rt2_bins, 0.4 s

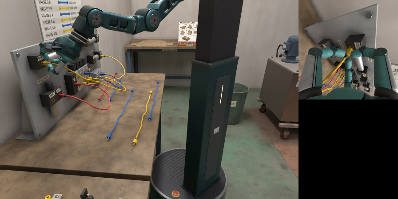R 138 689 1101, 71 50 -49, 68 -35 64, 18, tips 0 -18 136, 14 8 134, -16 9 136. Base. Camera -690 864 1290, 71 -56 -42, -62 -78 -2

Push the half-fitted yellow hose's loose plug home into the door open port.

0 126 125 126 133 123 133 223 128 128 128 129 128 129 128 128 128 128 128 128
